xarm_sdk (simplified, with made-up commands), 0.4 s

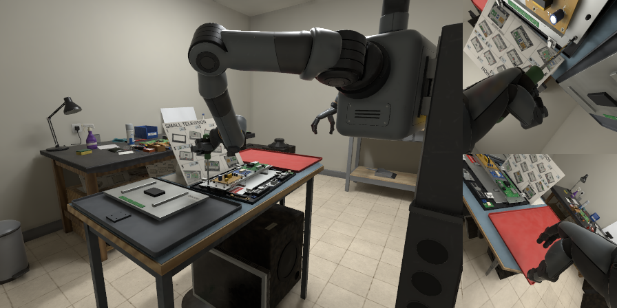R 469 -516 184, 0 0 -100, 84 54 0, 63, tips 16 7 123, 27 86 125, 6 86 125, -16 86 121. L 639 253 170, 63 74 -23, -64 66 39, 0, tips 23 -35 94, 25 -41 68, 6 -39 65, -13 -35 59. Base. Camera -165 803 370, 70 -68 -22, -70 -72 -1
right.set_servo_cartesian([468.7, -516.2, 183.9, 179.9, 0.0, 123.0])
right.set_gripper_position(554)
right.move_thumb(16.5, 7.1, 123.4)
right.move_index(27.1, 86.0, 124.7)
right.move_middle(5.6, 86.2, 124.8)
right.move_ring(-16.1, 86.0, 121.2)
left.set_servo_cartesian([638.8, 252.8, 170.0, 120.0, 63.2, 167.1])
left.set_gripper_position(0)
left.move_thumb(22.9, -35.1, 94.1)
left.move_index(24.6, -41.3, 67.9)
left.move_middle(5.6, -39.1, 65.4)
left.move_ring(-12.8, -35.4, 58.9)
base.move(0.0, 0.0, 0.0)

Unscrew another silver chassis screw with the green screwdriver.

right.set_servo_cartesian([469.5, -515.9, 183.9, 180.0, 0.0, 123.0])
right.set_gripper_position(549)
right.move_thumb(16.7, 7.7, 123.4)
right.move_index(27.3, 85.3, 124.7)
right.move_middle(5.6, 86.8, 124.6)
right.move_ring(-16.3, 86.0, 121.2)
left.set_servo_cartesian([622.9, 264.0, 168.8, 119.7, 63.5, 185.2])
left.move_thumb(22.7, -36.1, 93.7)
left.move_index(24.4, -40.9, 66.2)
left.move_middle(5.6, -41.0, 60.2)
left.move_ring(-12.9, -34.4, 56.3)
